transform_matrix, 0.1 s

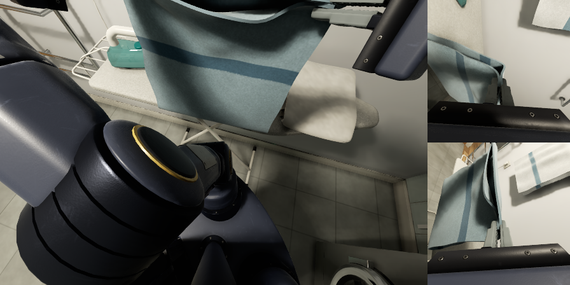R 243 214 1283, -7 93 -35, 35 35 87, 5. L 18 437 1285, 83 31 -46, 35 34 87, 5. Camera -1 56 1404, 20 39 -90, 89 -46 0
right matrix: -0.934 0.349 -0.071 0.243 0.060 0.351 0.934 0.214 0.351 0.869 -0.349 1.283; gripper: 0.005
left matrix: -0.426 0.348 0.835 0.018 0.886 0.344 0.309 0.437 -0.180 0.872 -0.455 1.285; gripper: 0.005

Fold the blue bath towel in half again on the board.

right matrix: -0.934 0.351 -0.071 0.244 0.061 0.352 0.934 0.213 0.353 0.868 -0.350 1.283; gripper: 0.000
left matrix: -0.427 0.349 0.834 0.017 0.886 0.347 0.308 0.437 -0.182 0.871 -0.457 1.285; gripper: 0.000
